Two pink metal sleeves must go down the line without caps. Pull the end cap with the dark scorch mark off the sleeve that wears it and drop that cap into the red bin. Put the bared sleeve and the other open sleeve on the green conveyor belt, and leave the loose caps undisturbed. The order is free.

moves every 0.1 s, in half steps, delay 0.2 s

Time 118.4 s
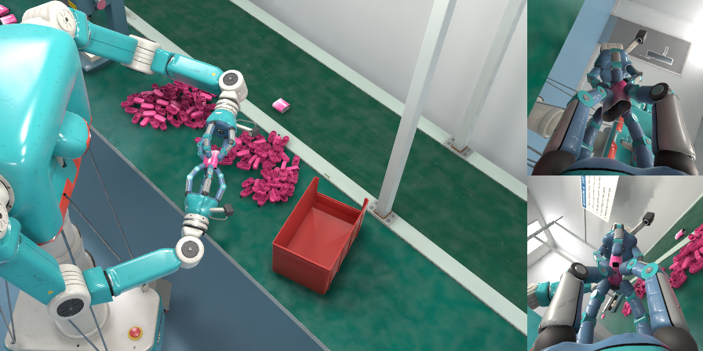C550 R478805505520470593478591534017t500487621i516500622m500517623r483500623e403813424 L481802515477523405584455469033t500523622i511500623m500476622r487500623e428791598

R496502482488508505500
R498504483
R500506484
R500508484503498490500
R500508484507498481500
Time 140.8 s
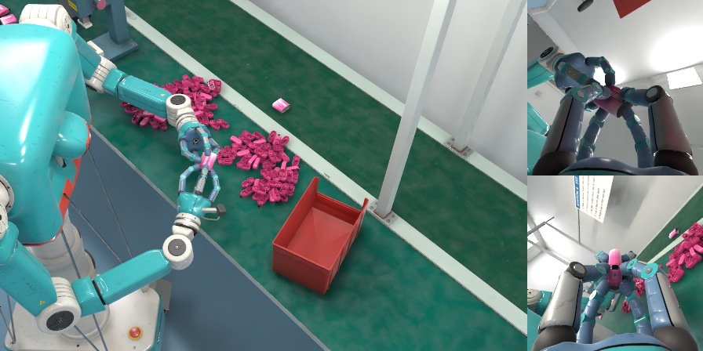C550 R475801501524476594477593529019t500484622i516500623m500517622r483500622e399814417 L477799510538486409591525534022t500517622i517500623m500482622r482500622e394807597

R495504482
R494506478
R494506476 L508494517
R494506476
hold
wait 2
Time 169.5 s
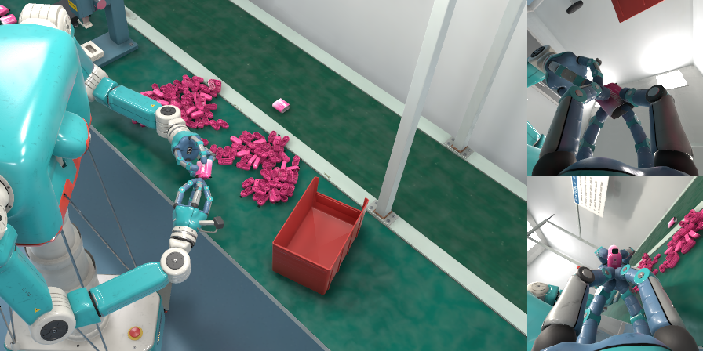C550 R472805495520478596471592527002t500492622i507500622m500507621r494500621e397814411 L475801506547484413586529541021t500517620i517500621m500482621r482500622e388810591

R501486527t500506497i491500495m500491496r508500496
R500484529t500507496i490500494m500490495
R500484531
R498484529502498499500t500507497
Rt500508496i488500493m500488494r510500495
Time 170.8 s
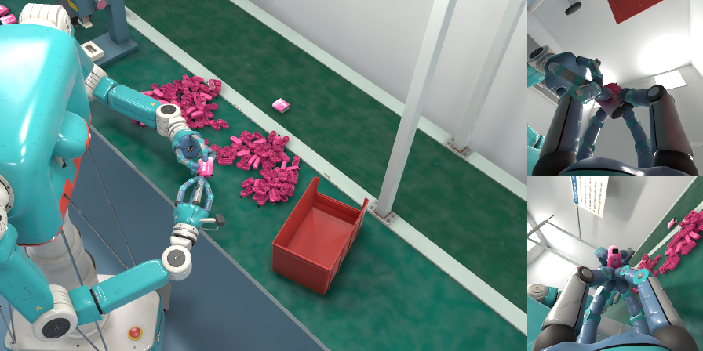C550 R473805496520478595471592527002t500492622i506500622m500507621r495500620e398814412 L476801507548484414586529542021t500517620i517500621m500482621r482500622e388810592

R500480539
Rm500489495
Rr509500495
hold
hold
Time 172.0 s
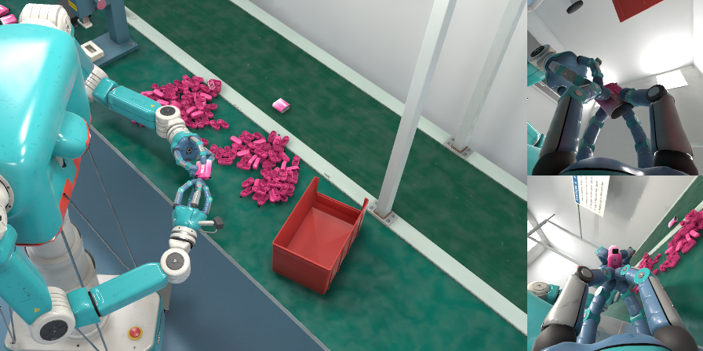C550 R472805494519478596471592527003t500492622i507500622m500507621r494500620e397814411 L474802505547484413587529541021t500517620i518500621m500482621r482500622e388810591

R497500487i512500501m500512501
R502496494498494499500m500505500
R505494497494488498500
R509492498490484497500
R511492499490482497500
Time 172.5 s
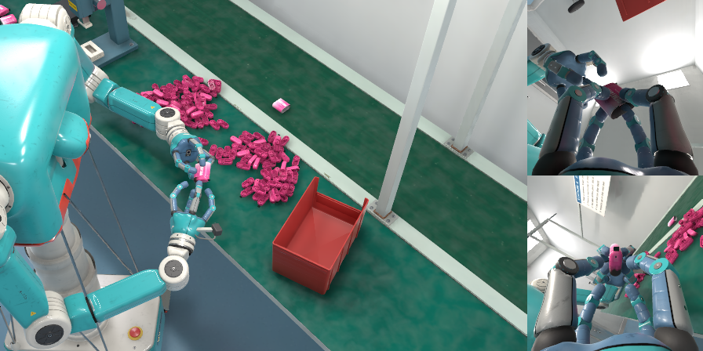C550 R471805490518478596471592527043t500472623i528500623m500529623r472500623e396814408 L474802504546484413587529540021t500517620i518500621m500482621r482500622e389811591

R510492501492484498500
R506494500494488498500
R502494499
hold
hold
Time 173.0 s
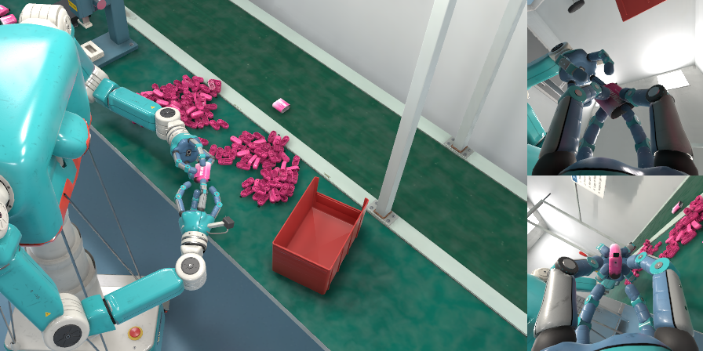C550 R473804490503485599470594515044t500472623i529500623m500529623r471500623e407810405 L474802504546484413587529540021t500516620i518500621m500482621r482500622e389811591

R499496502
R499496510
R500494516
R501492521
R501492519
R501494513
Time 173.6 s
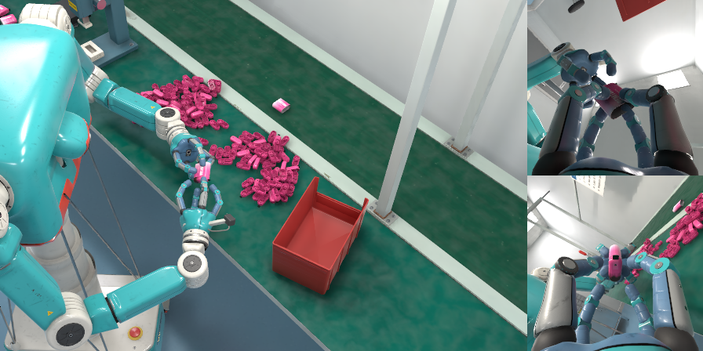C550 R474804492503485599469594515044t500472623i529500623m500529623r471500623e408810406 L474802504546484413587529540021t500516620i518500621m500482622r482500622e389811591

hold
R498498499
hold
hold
hold
R501496502500498500500t500501500i498500500m500498500r502500500
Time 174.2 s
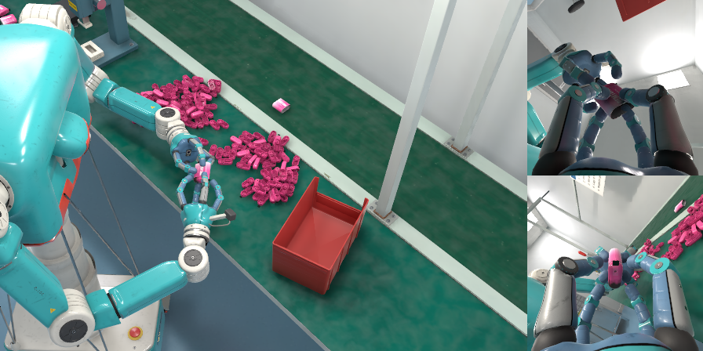C550 R474804494503485599469594515044t500472623i529500623m500529623r471500623e409810408 L474802504546484413587529540021t500516620i518500621m500482622r482500622e389811591

R501496502502496499500t500508497i488500496m500489496r511500496
Rt500503500i496500500m500497500r503500500
Rt500504500i496500500m500496500r504500500
Ri498500502m500499502r501500502
R499496502t500503501i496500501m500497501r503500501
Rt500504500i495500500m500496500r504500500
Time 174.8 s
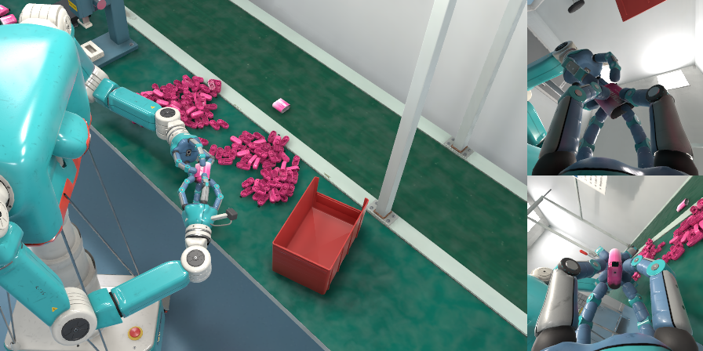C550 R474804495501484599470594515034t500476623i523500623m500524622r476500622e410810408 L474802504546484413587529540021t500516620i518500621m500482622r482500622e389811591

Rt500504500i494500499m500495500r505500500
Rt500505500i496500500m500495500r503500500
Rt500501500i499500500m500495500r500500499 Lt500478485i466500472r535500472
Rt500510495i483500491m500485492r517500492
Rt500521487i468500478m500470480r532500480
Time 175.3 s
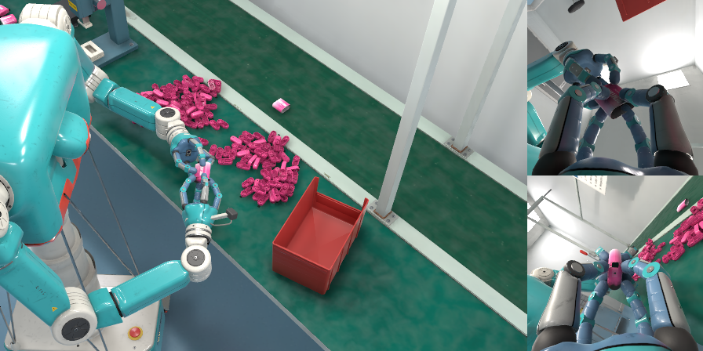C550 R474804495501484599470594515025t500481624i519500624m500519624r479500624e410810409 L474802504546484413587529540021t500516620i518500621m500482622r482500622e389811591

Rt500528480i460500466m500462468r540500468
Ri462500468m500464470r539500469
Rr538500470
Rt500526482
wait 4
R499498496
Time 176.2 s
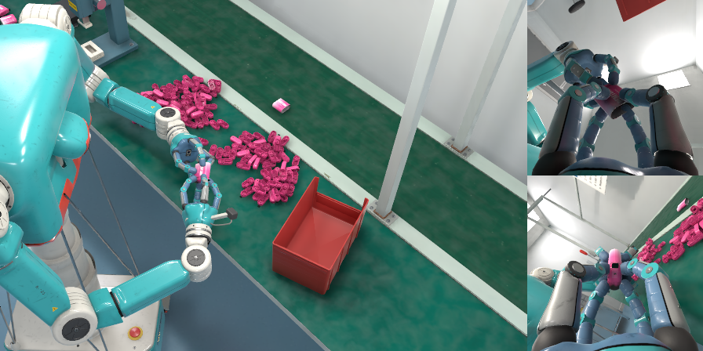C550 R474804495501485599470594515020t500483622i517500623m500517622r482500622e410809408 L474802504546484413587529540021t500516620i518500621m500482622r482500622e389810591

R499498489
R500500485
R498500483
R498502483
R498502483
R499502481
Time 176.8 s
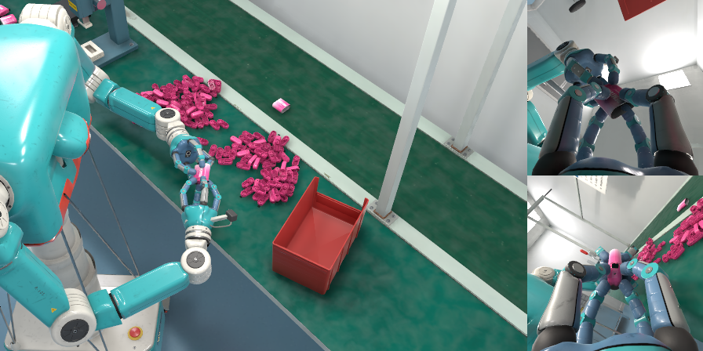C550 R474804493501484599470594515019t500484621i516500623m500516622r483500622e410810408 L474802503545484412587529539021t500516620i518500621m500482622r482500622e389811590

R499504479
R500504477
R500504477 Li466500473
R500504477
hold
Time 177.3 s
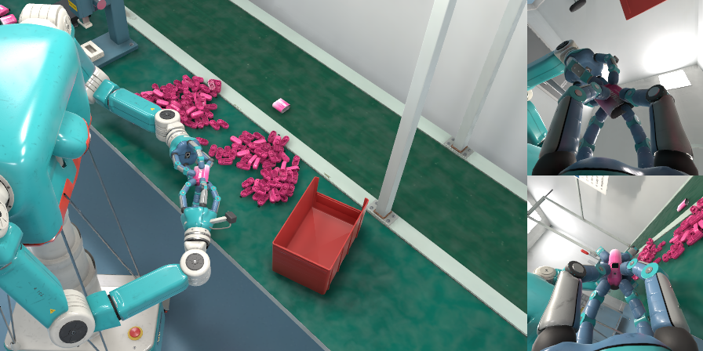C550 R474804492501484599470594516019t500484621i516500623m500516622r483500622e409810407 L474802502545484412587529539021t500516620i518500621m500482622r482500622e389811590

hold
R501504482497502489500
R501504482496506478500
R501504482497506472500
R501504482497504472500
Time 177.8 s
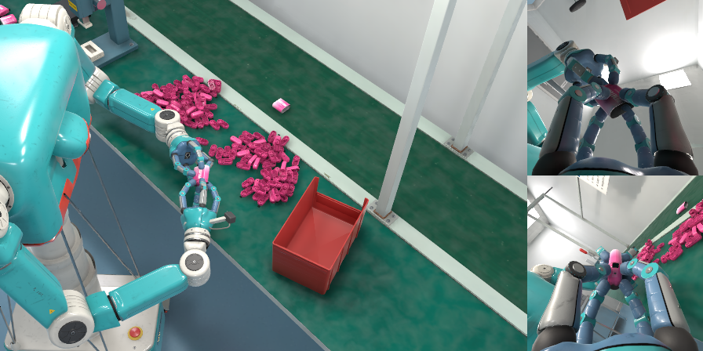C550 R474803492501484599475596516018t500485621i517500623m500516622r482500623e409810407 L474802502545484412587529539021t500516620i518500621m500482622r482500622e389811590

R498506483496504476500
R498506483497502481500t500520485m500465469r538500468
hold
R500508484495500495500
R500508484496498507500
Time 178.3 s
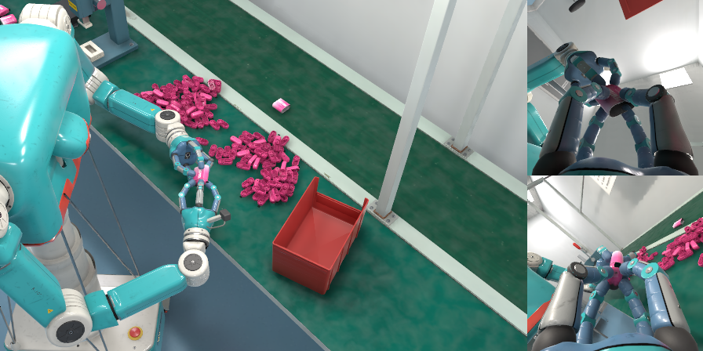C550 R474803492502484599492598516014t500488619i516500622m500515622r481500624e407810408 L473802502545483412588527539021t500517620i518500622m500482622r482500622e389811589

R498506483497496518500
R498506483499494527500
R498506483499492533500
R498506483499492535500
R498506483498492537500
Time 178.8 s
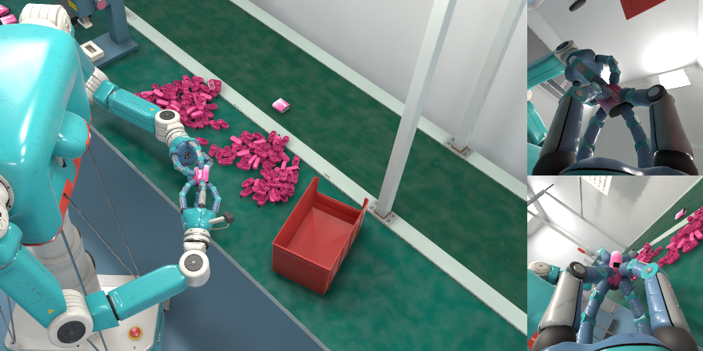C550 R474803492502483599479596517015t500487620i516500622m500516623r482500623e408810407 L473802502545483412587529539021t500517620i518500622m500482622r482500622e389811590

R498506485498492537500
R498506485499492535500
R496504484500494523500
R496504484498496508500
R496504484498500493500
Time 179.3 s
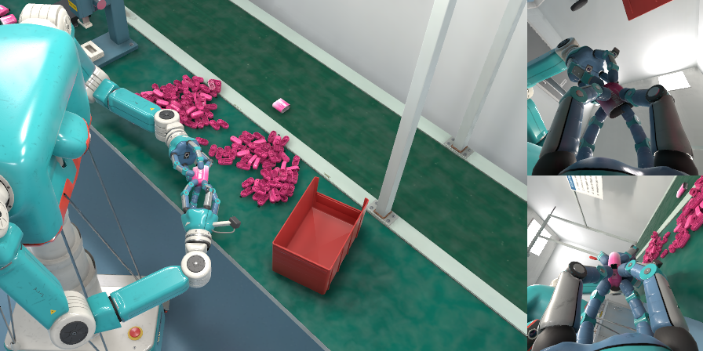C550 R474804492501482598450585516017t500487619i514500622m500517623r483500623e409809406 L473802502545484412587531538022t500516620i516500621m500481622r482500622e389811590

R496504484497502481500
R496504484495504472500
R496504484496506470500
R496506484497502481500
hold
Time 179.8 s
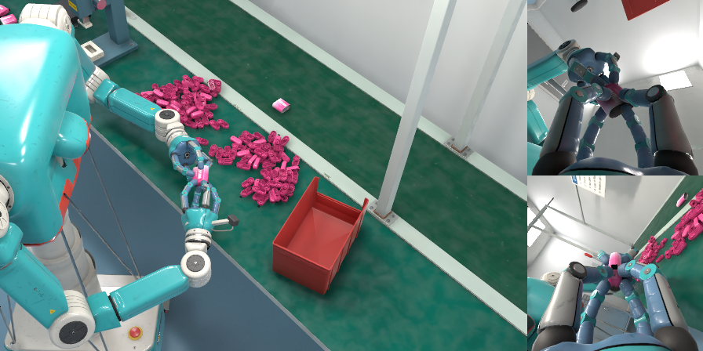C550 R474803492502483599464592516016t500488619i514500622m500517623r483500623e409810407 L473802502544484412587529539021t500516620i516500621m500481622r482500622e389811590

hold
R497506487 L507494512
R496504491 L504494509499498502500
R496500493499500498500 L502494507
R497498495 L501494504
R499498498 L499496502500498500500
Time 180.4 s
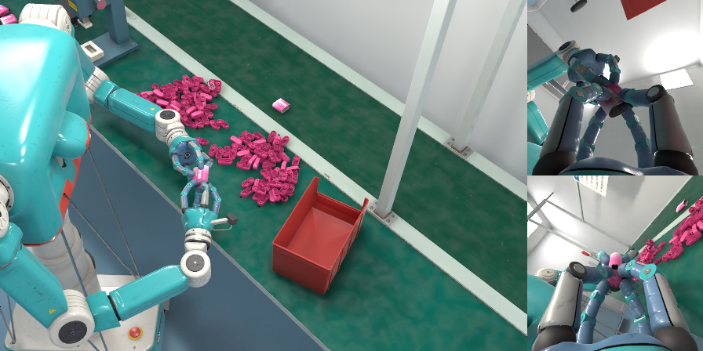C550 R474803492502483599468593516016t500488619i514500622m500517623r483500623e409810407 L473802502544484412588528539022t500516620i516500621m500481622r482500622e389811590

R498496499501498498500t500516490i472500479m500470479r530500478 L499498502
Rt500506497i489500494m500489494r512500494 L500498500
Rt500499500i501500500m500501500r499500500
R498496499t500498500i502500500m500502500r498500500
Rt500496500i503500500m500503500r497500500
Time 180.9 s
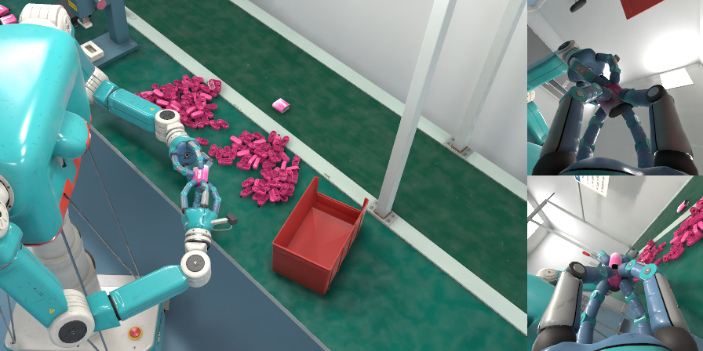C550 R474803492502483598468593517016t500487619i514500622m500517623r482500623e409810407 L473802502544484412588527539021t500516620i516500621m500481622r482500622e389811590

Rt500495501i503500500m500504500r496500500
Rt500488503i513500500m500512500r488500500
Rt500489503i515500500m500513500
Rt500491503i512500500m500508500r493500500
Rt500495501i505500500m500503500 L498496499
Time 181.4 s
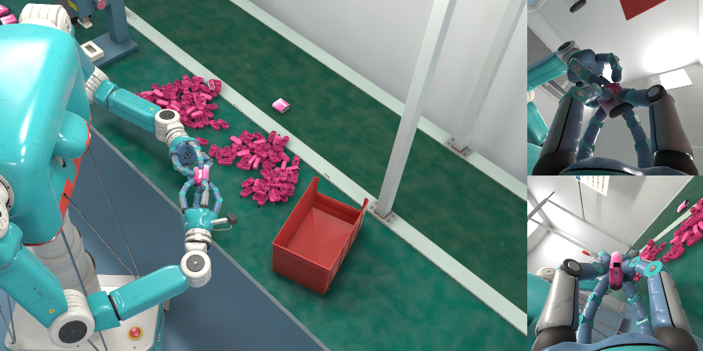C550 R474803491501483598469594517028t500481620i520500623m500523623r477500623e409810407 L473802502545484412588528539021t500516620i516500621m500481622r482500622e389811590

Rt500497501i500500501
Ri499500500m500499500
hold
Rt500499500i499500500
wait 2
R498498499498498499500 L499496502502504501500
R498498499498496499500 L499496502504508501500
R499498502498494499500 L502496501506512502500e523490515
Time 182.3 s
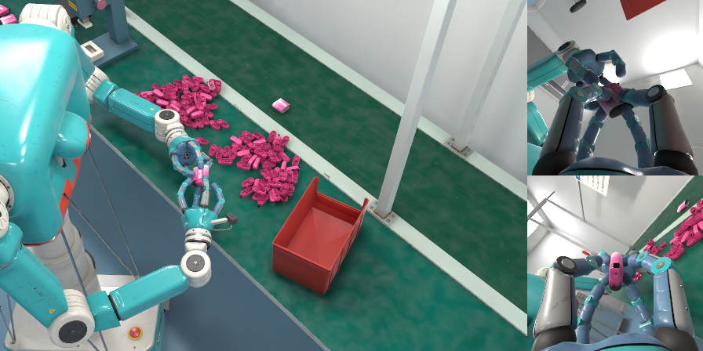C550 R474803492501483598469594517046t500470623i530500623m500530623r470500623e409810407 L473802502545484412588528539021t500516620i516500621m500481622r482500622e389811590

R498496501496494499500 L502496501508516502500
R496496501494492498500 L502494501510520503500
R496498501492488498500t500503500i497500500m500497500r503500500 L502496501512522503500
R497500503492486500500t500507498i490500497m500490497r511500497 L504496499511526505500
R497498505492486500500t500503500i497500500m500497500r503500500 L504494499513528506500
